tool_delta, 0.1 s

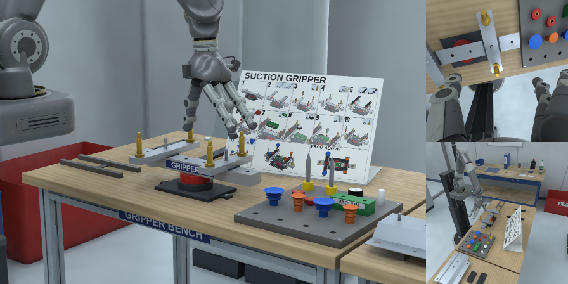R -12 361 1651, 4 100 -6, 60 -7 -79, 152, tips 0 -89 177, 30 125 157, 0 90 179, -30 125 157. Base. Camera 555, 0 24 97, 100 1 0

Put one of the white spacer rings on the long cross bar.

R500498498500500499500t500501499i500500500m500497500r500500500
